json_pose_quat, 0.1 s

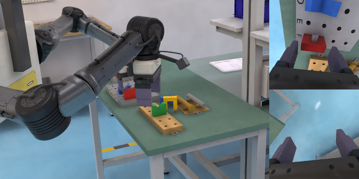R 576 -159 305, 0 0 -100, 0 -100 0, 94. L 312 502 86, 0 0 -100, 81 58 0, 70. Base. Camera 846 -1174 699, -27 90 -34, 96 27 -7
{"right": {"position": [0.576, -0.159, 0.305], "rotation": [0.000, 1.000, 0.000, 0.000], "gripper": 0.094}, "left": {"position": [0.312, 0.502, 0.086], "rotation": [0.002, 0.458, 0.889, 0.001], "gripper": 0.070}, "base": [0.000, 0.000, 0.000]}

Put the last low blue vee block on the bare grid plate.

{"left": {"position": [0.345, 0.498, 0.110], "rotation": [0.002, 0.459, 0.889, 0.000], "gripper": 0.066}}
